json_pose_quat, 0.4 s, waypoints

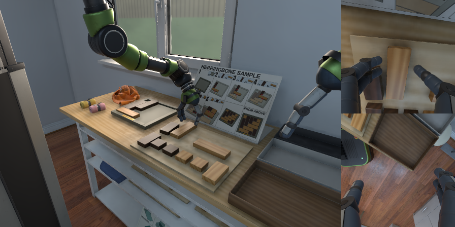R 659 -69 1070, 0 0 -100, 100 0 0, 126, tips 0 -75 146, 12 74 147, -12 74 147. L 415 443 834, 0 0 -100, 79 -61 0, 58, tips 0 38 146, 12 -37 147, -12 -37 147. Base. Camera 384 -430 1269, -6 91 -42, 100 6 -1
{"right": {"position": [0.659, -0.069, 1.070], "rotation": [0.001, -0.707, -0.707, 0.002], "gripper": 0.126, "thumb": [0.000, -0.075, 0.146], "index": [0.012, 0.074, 0.147], "middle": [-0.012, 0.074, 0.147]}, "left": {"position": [0.415, 0.443, 0.834], "rotation": [0.001, 0.897, 0.441, 0.000], "gripper": 0.058, "thumb": [0.000, 0.038, 0.146], "index": [0.012, -0.037, 0.147], "middle": [-0.012, -0.037, 0.147]}, "base": [0.000, 0.000, 0.000]}

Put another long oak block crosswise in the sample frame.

{"left": {"position": [0.416, 0.445, 0.809], "gripper": 0.054, "thumb": [0.000, 0.037, 0.145], "index": [0.012, -0.035, 0.147], "middle": [-0.012, -0.036, 0.147]}}
